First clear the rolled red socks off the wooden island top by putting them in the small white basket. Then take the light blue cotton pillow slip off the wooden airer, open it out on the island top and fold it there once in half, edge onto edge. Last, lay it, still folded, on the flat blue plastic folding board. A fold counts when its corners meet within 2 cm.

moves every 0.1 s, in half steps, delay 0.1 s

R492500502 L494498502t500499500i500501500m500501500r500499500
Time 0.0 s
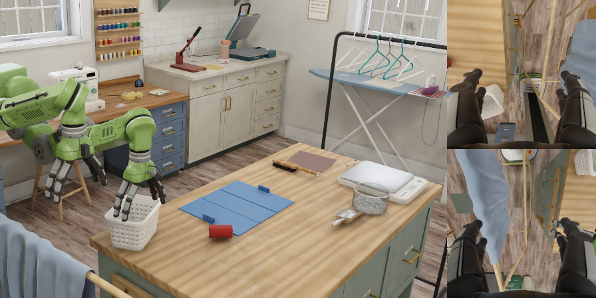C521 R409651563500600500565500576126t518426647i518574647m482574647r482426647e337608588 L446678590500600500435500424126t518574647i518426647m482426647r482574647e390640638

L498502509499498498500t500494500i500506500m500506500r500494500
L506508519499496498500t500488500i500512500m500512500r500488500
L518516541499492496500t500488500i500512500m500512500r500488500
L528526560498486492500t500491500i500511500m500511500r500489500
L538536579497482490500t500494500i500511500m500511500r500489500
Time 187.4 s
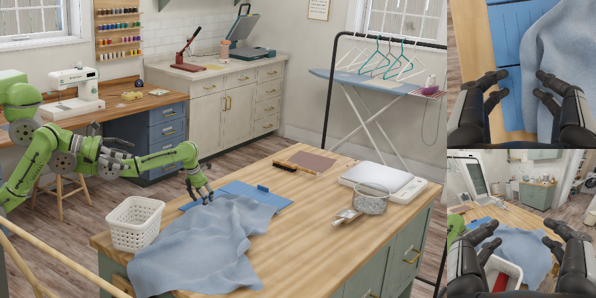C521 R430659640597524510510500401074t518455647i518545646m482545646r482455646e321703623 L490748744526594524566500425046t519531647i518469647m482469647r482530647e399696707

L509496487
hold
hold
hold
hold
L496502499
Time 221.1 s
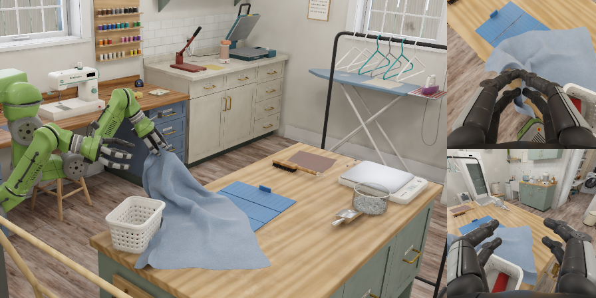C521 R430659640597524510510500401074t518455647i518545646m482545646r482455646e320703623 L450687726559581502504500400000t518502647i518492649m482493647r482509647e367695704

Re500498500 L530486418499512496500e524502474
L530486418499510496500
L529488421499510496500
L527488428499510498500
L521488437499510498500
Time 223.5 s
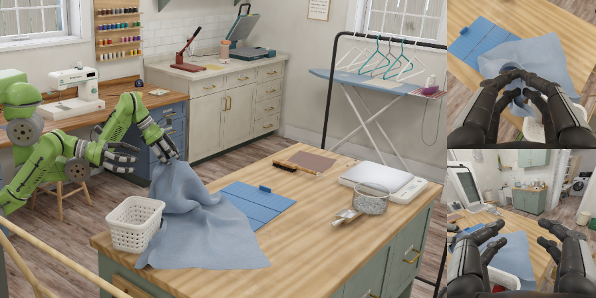C521 R437661634599514497496504400052t518466647i518534646m482535646r482466646e320707624 L461684698561579494491500400000t518502647i518492649m482493647r482509647e374693694

R533526507503510468500t500505499i500493499m500494499r500506499
R526532530501498466500t500515497i500480495m500480495r500520495
R516540554499486469500t500500501i500501501m500501501r500499501
R506548569498478473500
R497554580498470480500
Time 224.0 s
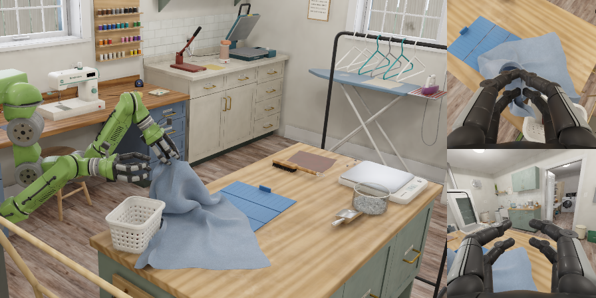C521 R445669641599488496497507400030t518475646i518521645m482522645r482479645e317715625 L461684698561579494491500400000t518502647i518492649m482493647r482509647e374693694

R490556580498468486500t500497500m500505501
R490544559498474492500
R490530536499482498500
R491520526500488500500
R490520524500488500500
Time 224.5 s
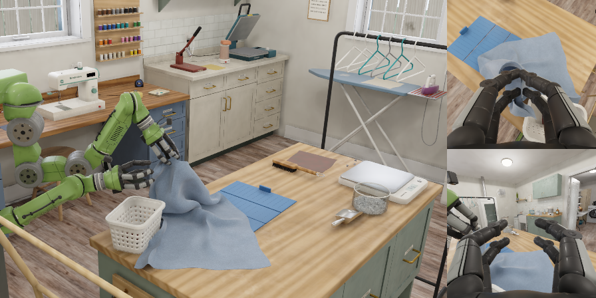C521 R444680656597481517518506402044t518470646i518530647m482530647r482470647e313719625 L461684698561579494491500400000t518502647i518492649m482493647r482509647e374693694

R491522526498488501500e493492498 Le502502501
R492518523498490499500
R496512522499490498500
R495512518498490501500
R487504514498488501500
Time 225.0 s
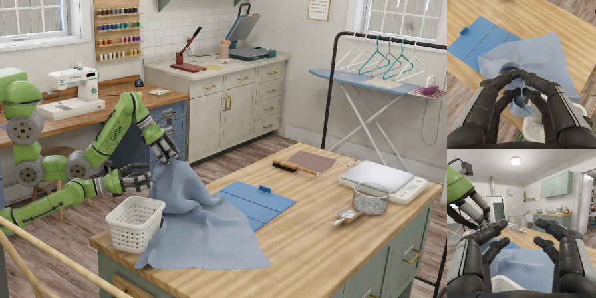C521 R443685663595481525526505404045t518470646i518530647m482530647r482470647e311715625 L461684698561579494491500400000t518502647i518492649m482493647r482509647e374693694

R483502511498488501500
R483506511498486501500
R485504513498488501500e499412496 Le518516503
R487504514498490501500
R492506515498490501500
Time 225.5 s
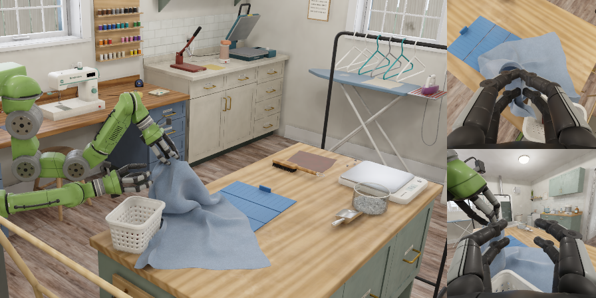C521 R440687666592481533535504406045t518470646i518530647m482530647r482470647e308692624 L460683698561579494491500400000t518502647i518492649m482493647r482509647e375694694

R483500522496482501500e501488496
R473496529494474502500
R468500532492470507500e498496492
R471500538489470512500
R479510535485474519500e508494498
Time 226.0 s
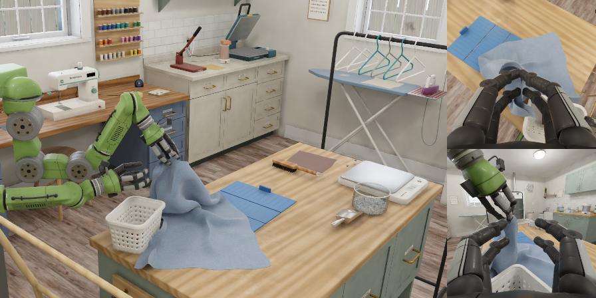C521 R435688673585486551552501415045t518470646i518530647m482530647r482470647e307688622 L461684698561579494491500400000t518502647i518492649m482493647r482509647e376695694

R487504535483478522500
R496516528481486527500e516486504
R499506525479490527500e519476507
R499510517480496525500e517482509
R499504511485498519500e515482508
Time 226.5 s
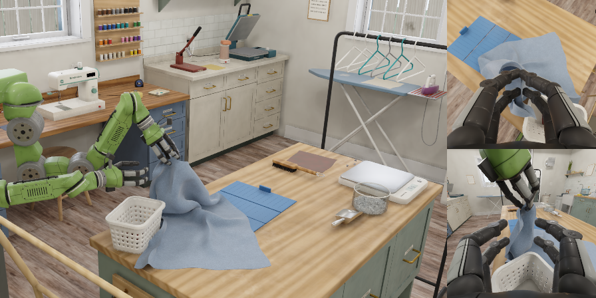C521 R434691682576512563564500423045t518470646i518530647m482530647r482470647e311684623 L461684698561579494491500400000t518502647i518492649m482493647r482509647e376695694

R497504505491500511500e510490505
hold
hold
hold
hold
hold
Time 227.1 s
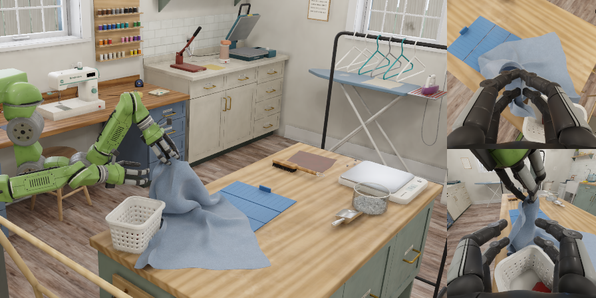C521 R434692683575520563564500423045t518470646i518530647m482530647r482470647e312683624 L461684698561579494491500400000t518502647i518492649m482493647r482509647e376695694

hold
R504500505t500503500i500496500m500496500r500504500
R512500511t500505500i500495500m500495500r500505500e519506509 Le491494498
R523502520i500495500m500495500r500505500e531506514
R531502526500500500500t500501500i500498500m500499500r500501500e539508518 Le498496501
R534504532t500506498i500490497m500490497r500510497
R537504533t500502500i500498500m500498500r500502500
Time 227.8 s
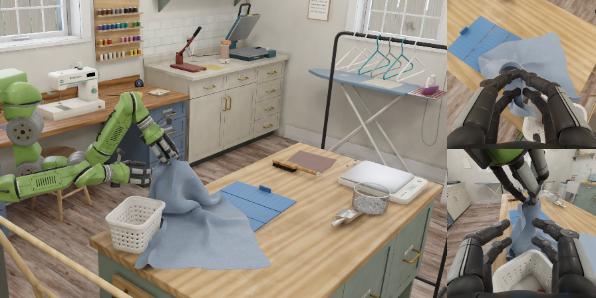C521 R440693688575521563564500423035t518474646i518526647m482525647r482474647e319684627 L461684698561579494491500400000t518502647i518492649m482493647r482509647e375694694

R531504528t500504499i500493498m500493498r500507498
R523506522t500509498i500487496m500488496r500512496
R513502515t500499501i500503501m500503501r500497501
R507500508i500506502r500494502
hold
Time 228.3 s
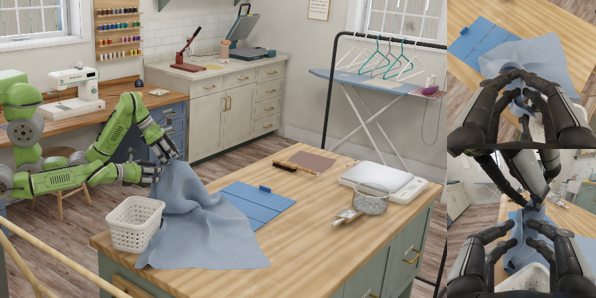C521 R447695694575521563564500423020t518480645i518517645m482517645r482483645e326682631 L461684698561579494491500400000t518502647i518492649m482493647r482509647e375694694

hold
hold
hold
Rt500503500i500497500m500497500r500502500
Rt500505500i500495500m500495500r500505500
Rt500505500m500495500
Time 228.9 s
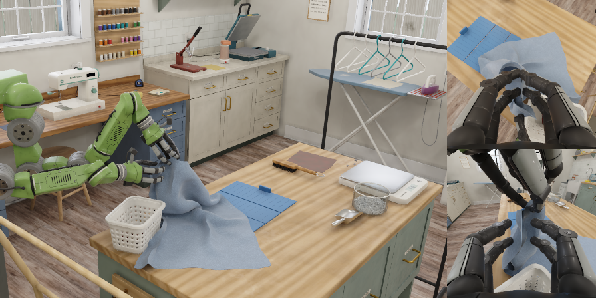C521 R447695694575521563564500423026t518479647i518521647m482522647r482478646e326682631 L461684698561579494491500400000t518502647i518492649m482493647r482509647e375694694

Rt500505500i500495500m500495500r500505500
Rt500505500i500495500m500495500r500505500
Rt500505500i500495500m500495500
Rt500505500i500495500m500495500r500505500
Rt500505500i500495500m500495500r500505500
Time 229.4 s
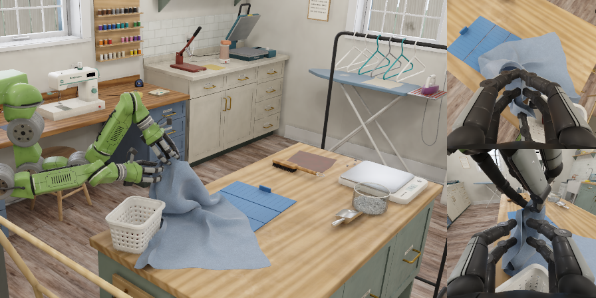C521 R447695694575521563564500423012t518486647i518514647m482515647r482485646e326682631 L461684698561579494491500400000t518502647i518492649m482493647r482509647e375694694

Rt500505500i500495500m500495500
Rt500505500i500495500m500495500r500505500
Rt500505500i500495500m500495500r500505500
Rt500506500i500494500m500495500r500505500
Rt500506500i500494500m500494500r500505500
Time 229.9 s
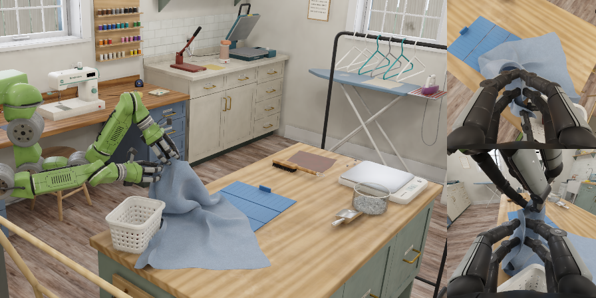C521 R447695694575521563564500423002t518492648i518509647m482509647r482491647e326682631 L461684698561579494491500400000t518502647i518492649m482493647r482509647e375694694

Rt500508499i500493499m500494499r500506500
Rt500503498i500491498m500493499r500507499
Ri500496498m500493499r500508499
Rt500513494i500486493m500488494r500512494
Rt500526487i500470482m500470482r500530482
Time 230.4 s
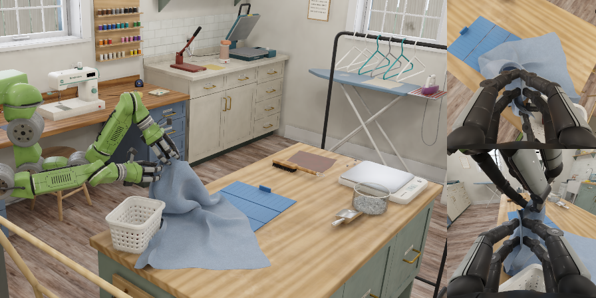C521 R447695694575521563564500423000t518491648i518508648m482507649r482493649e326682631 L461684698561579494491500400000t518502647i518492649m482493647r482509647e375694694

Rt500537477i500457467m500457466r500543466 Lt500480488i500533479m500529482r500470482
Rt500539473i500453461m500455461r500545462 Lt500477485i500537475m500533478r500466478
Rm500456462 Lt500474483i500541471m500537474r500462474
Rm500457463 Lt500471480i500544466m500540470r500459470
R496502499500500500500i500454463 Lt500470479i500546464m500541468r500457468
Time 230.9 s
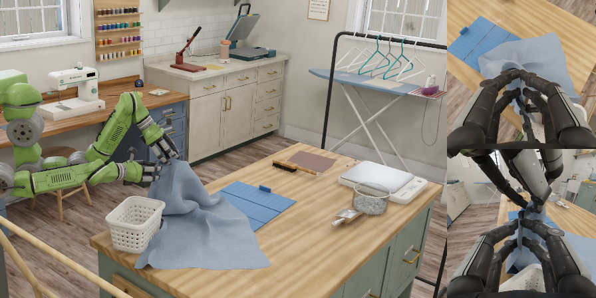C521 R447695693575521562563501423000t519495648i518507646m482504647r482495647e326681631 L461683697561579494491500400000t519501646i518492648m482494647r482509647e375694694

R497500503t499536474i500454464 Lm500541468
Rr500544463 L499498502
hold
R495498497
L495496497t499470478i500548462m500543466r500456466
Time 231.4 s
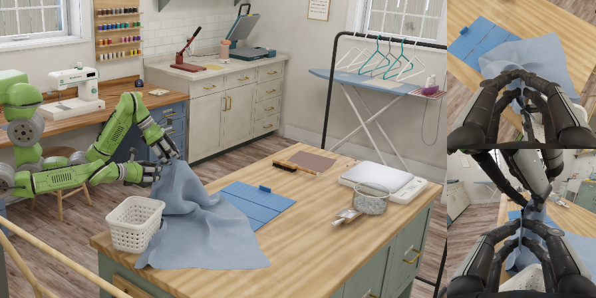C521 R447695694575522563564500423000t519495648i518507646m482504647r482495647e326681631 L461684698561579494491500400000t519501646i518492649m482494647r482509647e375694694

Lt499468476i500549459m500544463r500454463
Lt500472481i500544467m500539471r500459471
Lt500474483i500543469m500538473r500461473
Lt500471480i500546464m500541468r500457468
Lt500468476i500549459m500544463r500454463
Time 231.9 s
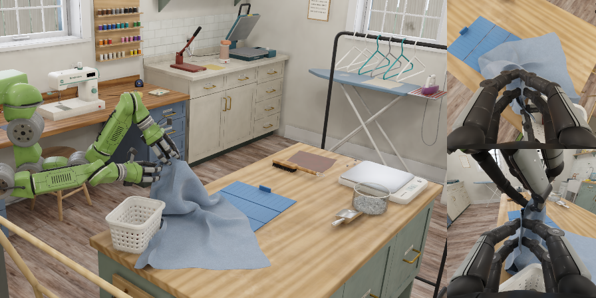C521 R447695694575521563564500423000t519495648i518506646m482504647r482495647e326681631 L461684698561579494491500400000t519501646i518492649m482494647r482509647e375694694

hold
hold
Lt499469477
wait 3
R496498499
Lt500469477m500544464
Lt500477483i500541469m500536473r500462472
Lt500498495i500516488m500512491r500486490
Lt500518500i500490497m500488499r500509498
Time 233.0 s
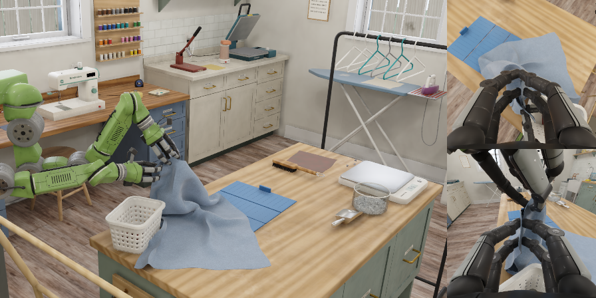C521 R447695694575521563564500423000t519495648i518506646m482504647r482495647e326681631 L461684698561579494491500400000t519501646i518492648m482494647r482509647e375694694

Lt500521501i500484499m500483500r500514500
Li500481500m500480501r500516501
Li500488501m500488501r500511501
L496498499i500496500m500496500r500504500
Lm500501500
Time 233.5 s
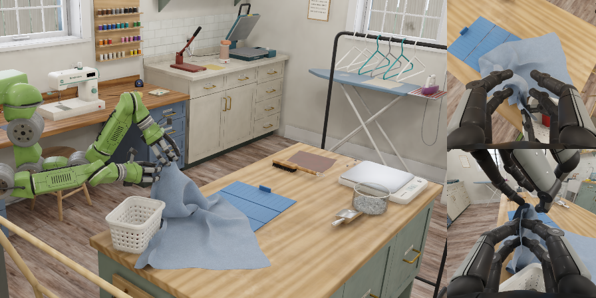C521 R447695694575521563564500423000t519495647i518506646m482504647r482495647e326682631 L461683698561579494491500400030t519523646i518476646m482475646r482524646e375694694

Lr500499500
hold
hold
hold
L496490501t500504500i500497500m500496500r500503500
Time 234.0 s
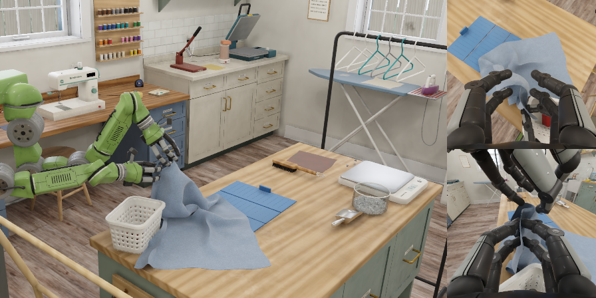C521 R447695694575521563564500423000t519495647i518506646m482504647r482495647e326682631 L461684698561579494491500400030t519523646i518476646m482477646r482523646e375694694

L495480506t500509500i500491500m500491500r500509500
L493464512t500514500i500486500m500486500r500514500
L493452519t500517500i500483500m500483500r500518500
L494452531499496504500t500518500i500481500m500481500r500519500
L498462542498492509500t500514500i500485500m500485500r500515500
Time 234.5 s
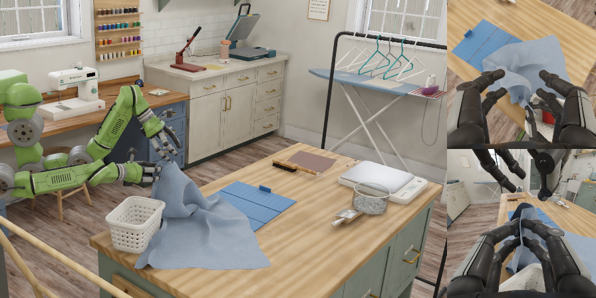C521 R447695694575521563564500423000t519495647i518506646m482504647r482495647e326682631 L461675702560580495492500400067t519542647i518459646m482459646r482541647e377686696

L503482560498486515500
L507500575500482521500i500496500
L509514589499478525500
L510520591500476527500
L511520586500476527500
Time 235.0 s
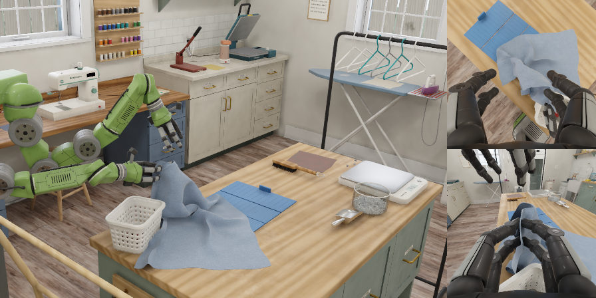C521 R447695694575521563564500423000t519495647i518506646m482504647r482495647e326682631 L463676722543590502508498400085t519550647i518450646m482450646r482550646e382672703

L508516577500478523500
L504512557501484516500
L500508535500490508500
L499502517
L497498505502498499500
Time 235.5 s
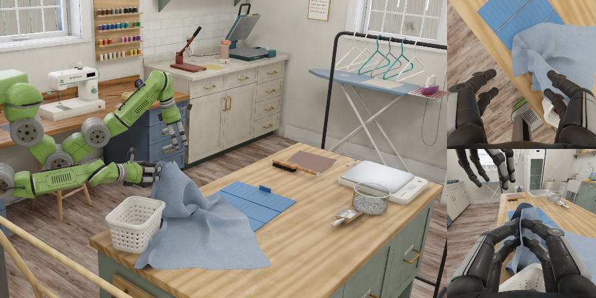C521 R447695694575521563564500423000t519495647i518506646m482504647r482495647e326682631 L465680735530595505520499402085t519550647i518450646m482450646r482550646e387665709

L496498499
hold
R498496499 L496500499t500495500i500503500m500503500r500497500
R499490498e504500501 L491506498501502498500t500493500i500505500m500506500r500495500e486496496
R501482498498502501500e507494502 L484516496505506496500i500505500r500495500e476512490
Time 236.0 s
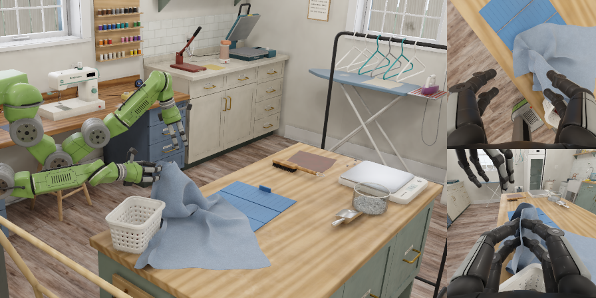C521 R448695694575522563564500423000t519495647i518506646m482504647r482495647e326682631 L465680735530595506520500402079t519546647i518452646m482452646r482548646e386665708

R505468494498504501500e509486503 L473530493508510491500t500498500i500505500m500505500r500495500e486512494
R508456491499506502500 L464544492511512488500
R514442490499510502500 L455554490514516483500
R516438489497510503500 L450562487516518483500i500503500m500503500r500497500
R517438489497510503500 L449566488514520483500t500495500i500510500m500510500r500490500
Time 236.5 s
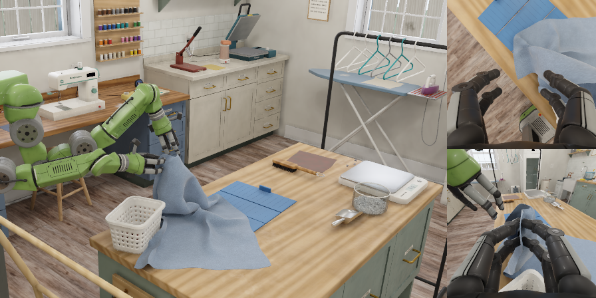C521 R451684692578524558560500420000t519495648i518506646m482504647r482495647e329674632 L456692733542590512509509401072t519544647i518457646m482457646r482543646e372682703

R517438487497510503500 L449566488514518485500t500499500i500503500m500502500r500497500
R517438487497510503500 L450566487514518485500i500498500m500498500r500502500
R517438489497512503500 L450566487516518485500
R516442489497510503500 L453562489514518485500
R512448490497508503500 L458554492513516486500
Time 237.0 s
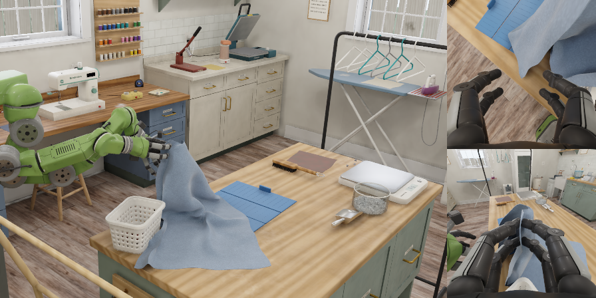C521 R457669689582528551553500415000t519495648i518506646m482504646r482495647e333664633 L444709730557581516495522403070t519543647i518458646m482458646r482542646e352705696

R508462491499506502500 L469538494507512490500
R505476494500506500500e507484504 L480524495505508494500e499564502
R501488498500504500500 L491510497
L498502501
L498500501
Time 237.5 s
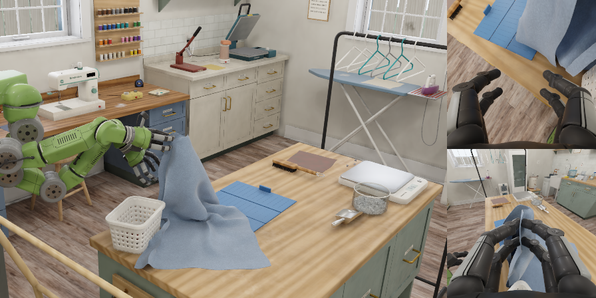C521 R459663688583529548550500413000t519495648i518506646m482504646r482495647e335660634 L441715729562577515490527404070t519543647i518457646m482458646r482543646e348716695

hold
hold
hold
R494498500
hold
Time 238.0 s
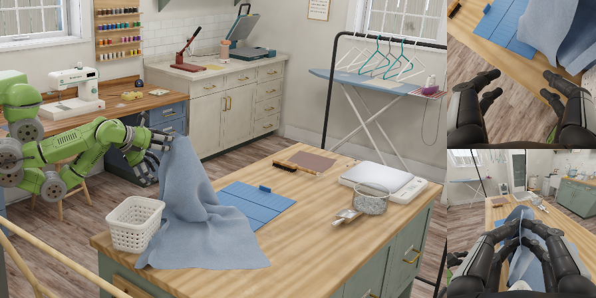C521 R459663688583529548550500413000t519495648i518506646m482504646r482495647e334660634 L440715729562577515490527404070t519543647i518457646m482458646r482543646e348716695

hold
hold
hold
hold
hold
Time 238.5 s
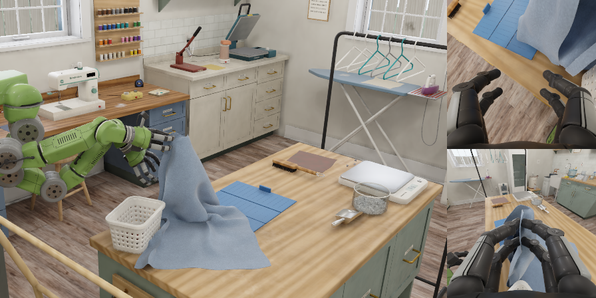C521 R459663688583529548550500413000t519495648i518506646m482504646r482495647e334660634 L440715729562577515490527404070t519543647i518457646m482458646r482543646e348716695

hold
hold
hold
hold
hold
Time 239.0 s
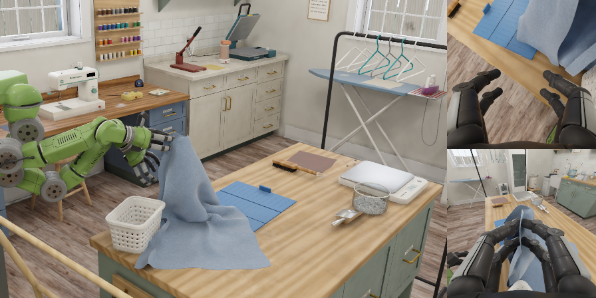C521 R459663688583529548550500413000t519495648i518506646m482504646r482495647e334660634 L440715729562577515490527404070t519543647i518457646m482458646r482543646e348716695

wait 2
R495496506e506504505
R496492514499498498500e509508508 Le504500501
R496486528501496498500e512508513 Le502498501
R497480540503494497500e516504518 Le500496500
R498476551503492495500e519504523 Le500496500
R497476553503492495500e522504525 Le500496500
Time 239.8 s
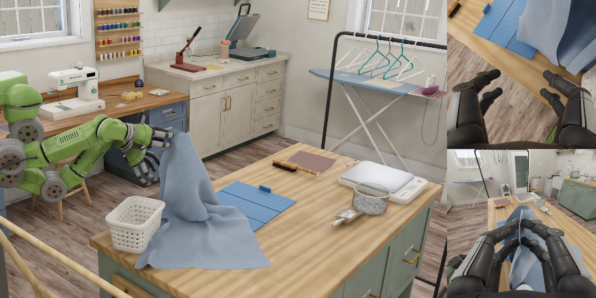C521 R459661694582528551553500415000t519495648i518506646m482504646r482495647e337662638 L440715729562577515490527404070t519543647i518457646m482458646r482543646e348715695

R496476551503492495500e519500523 Le500496500
R497480545503492497500e517496522 Le500496500
R496484530
R495490518501496498500
R494494508
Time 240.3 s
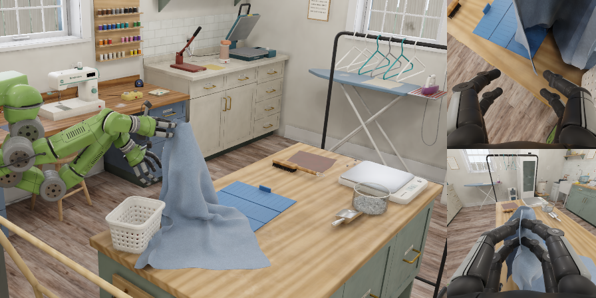C521 R459656706579525556558500418000t519495648i518506646m482504646r482495647e341661642 L440715729562577515490527404070t519543647i518457646m482458646r482543646e347715695

hold
hold
hold
hold
hold
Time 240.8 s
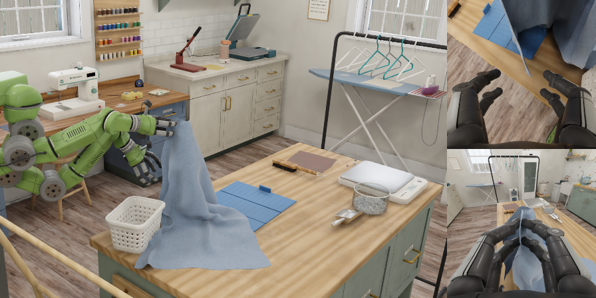C521 R459656706579524557559500419000t519495648i518506646m482504647r482495647e341661642 L440715729562577515490527404070t519543647i518457646m482458646r482543646e347715695

hold
hold
hold
hold
hold
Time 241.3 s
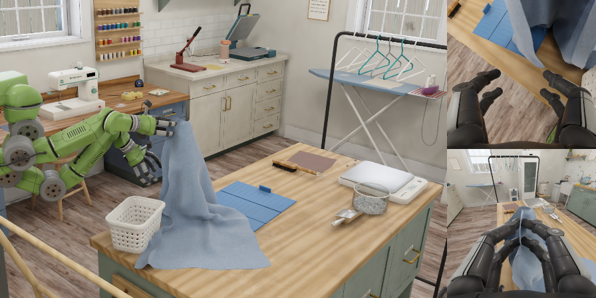C521 R459656706579524557559500419000t519495648i518506646m482504646r482495647e341661642 L440715729562577515490527404070t519543647i518457646m482458646r482543646e347715695

hold
hold
hold
hold
hold
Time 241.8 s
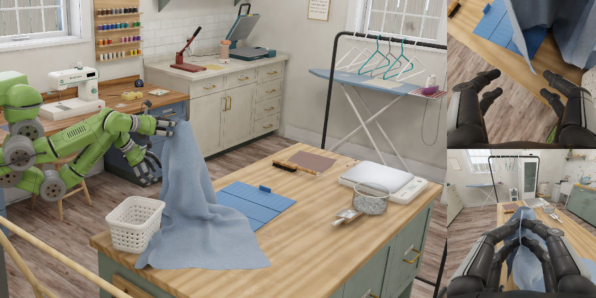C521 R459656706579524557559500419000t519495648i518506646m482504646r482495647e341661642 L440715729562577515490527404070t519543647i518457646m482458646r482543646e347715695

hold
hold
hold
hold
hold
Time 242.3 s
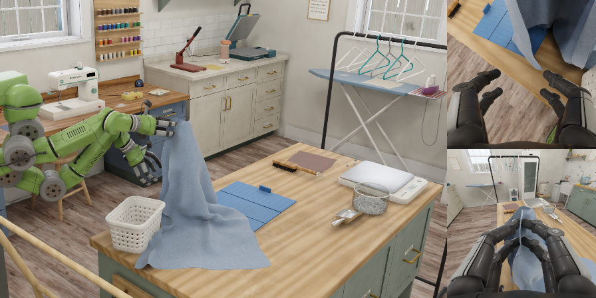C521 R459656706579524557559500419000t519495648i518506646m482504646r482495647e341661642 L440715729562577515490527404070t519543647i518457646m482458646r482543646e347715695

hold
hold
hold
hold
hold
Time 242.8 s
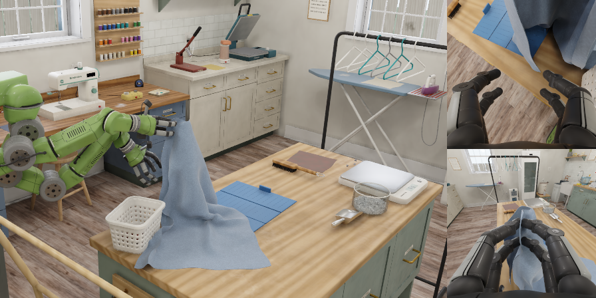C521 R459656706579524557559500419000t519495648i518506646m482504646r482495647e341661642 L440715729562577515490527404070t519543647i518457646m482458646r482543646e347715695

hold
hold
L499502496499496498500t500495500i500505500m500504500r500495500e491494497
L500508494498494494500t500491499i500513499m500513499r500487499
L503516489495488491500t500498500i500502500m500502500r500498500
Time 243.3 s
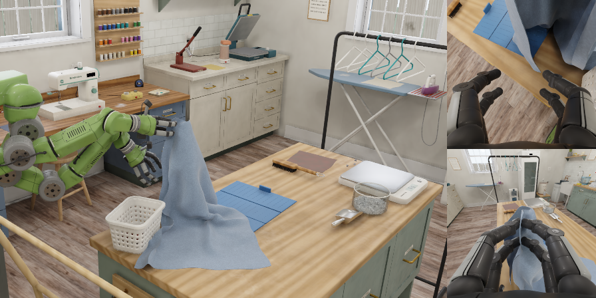C521 R459655706579524557559500419000t519495648i518506646m482504646r482495647e341661642 L441715729563576516492526404062t519539646i518461646m482461646r482539646e345714694

L506524486492482488500t500495500i500507500m500507500r500493500
L509532483490478486500t500501501i500497501m500497501r500503501
L513538480489474483500
L510536478489476483500t500502500i500497500r500503500
L507530481492480486500
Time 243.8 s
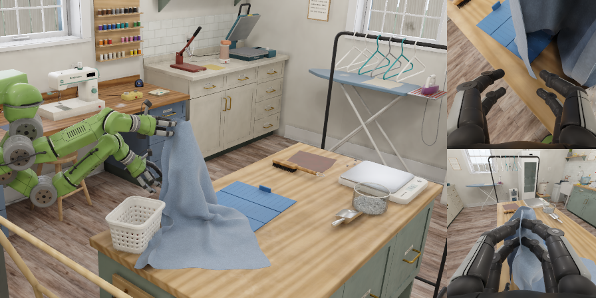C521 R459656706579524557559500419000t519495648i518506646m482504646r482495647e341661642 L444724725568570522514517402059t519538647i518463647m482463647r482537647e339720690

L505518488495486489500
L502512491496490493500
L499504496
hold
hold
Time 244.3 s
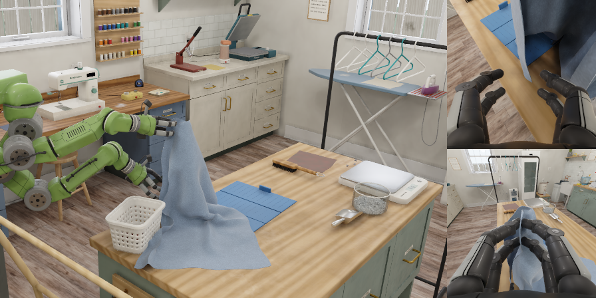C521 R459656706579524557559500419000t519495648i518506646m482504646r482495647e341661642 L445727723570567525522513403060t519538647i518462647m482463647r482538647e336722689

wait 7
Lt500499500m500501500
L500500500t500495500i500505500m500505500r500495500
L507502502
L516504504499500498500t500495500i500505500m500505500r500495500
L523506506t500499500i500501500m500502500r500499500
R496498501 L528506509501500498500t500492498i500511498m500511497r500489498
L531508507503500495500t500498500i500502500m500502500r500498500
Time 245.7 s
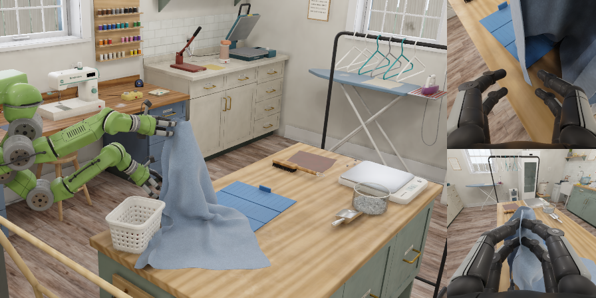C521 R459656706579524557559500419000t519495648i518506646m482504646r482495647e341661642 L450729724570567525523513403050t519533647i518467647m482468647r482533647e340722690

L529508508t500494499i500508499m500509498r500492499
L525506507t500502501i500498501m500497501r500503501
L516502504
L509500502499500498500m500495501
Li500498500
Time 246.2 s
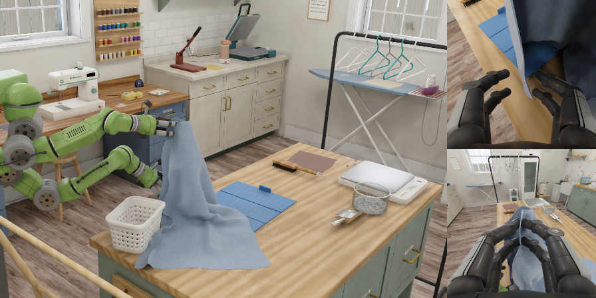C521 R459656707579524557559500419000t519495648i518506646m482504647r482495647e341661642 L457731725571565526523513404043t519530646i518471647m482471646r482530646e344722691

L498498501
hold
hold
L498496499497498509500t500497500i500503500m500503500r500497500
L499494498491498519500t500495500i500505500m500505500r500495500
L501490498488498522500t500495500
